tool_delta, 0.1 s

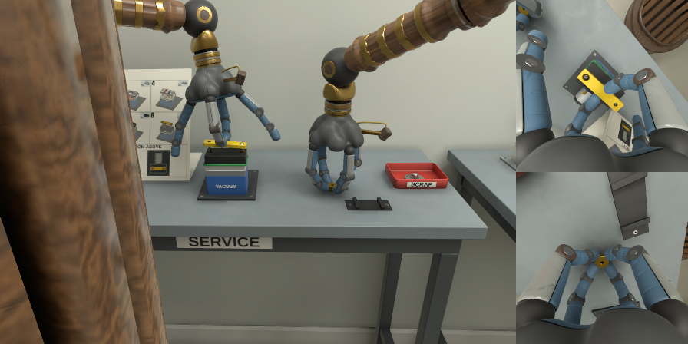R 173 446 864, 0 100 0, -93 0 -38, 21, tips 0 -20 178, 20 -1 178, -1 20 177, -20 -1 178. L -86 338 870, 16 97 -19, -8 -18 -98, 16, tips 0 18 162, 121 0 175, 1 -18 162, -121 0 175. Base. Camera 465, -1 43 90, 100 2 0

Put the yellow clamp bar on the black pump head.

R500500500500500500485t500518490i474497484m499477486r526500484 L499499504499500501485t500497498i500500500m499504498r500500500 B500500500
